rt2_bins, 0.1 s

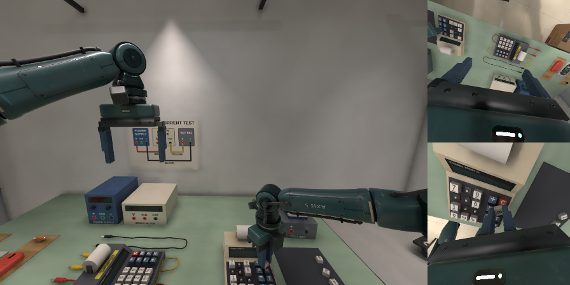R 507 -181 69, 0 0 -100, 45 -89 0, 17. L 485 159 407, 0 0 -100, 0 100 0, 110. Base. Camera 122 -5 512, 98 -5 -20, -5 -100 0

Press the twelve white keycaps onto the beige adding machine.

0 131 138 128 127 129 163 234 128 128 128 128 128 128 0 128 128 128
